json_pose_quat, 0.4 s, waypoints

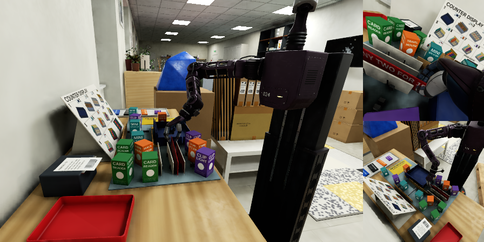R 481 -202 57, 14 23 -96, 94 -32 6, 15, tips 13 25 104, 20 54 106, 5 53 105, -8 34 56, -18 33 50. Base. Camera 781 471 386, -43 -85 -30, -90 44 4
{"arm": {"position": [0.481, -0.202, 0.057], "rotation": [0.051, -0.804, -0.580, -0.125], "gripper": 0.015, "thumb": [0.013, 0.025, 0.104], "index": [0.020, 0.054, 0.106], "middle": [0.005, 0.053, 0.105], "ring": [-0.008, 0.034, 0.056], "little": [-0.018, 0.033, 0.050]}, "base": [0.000, 0.000, 0.000]}

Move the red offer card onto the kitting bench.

{"arm": {"position": [0.481, -0.202, 0.054], "gripper": 0.007, "thumb": [0.013, 0.029, 0.104], "index": [0.020, 0.048, 0.105], "middle": [0.005, 0.049, 0.105], "little": [-0.017, 0.033, 0.050]}}
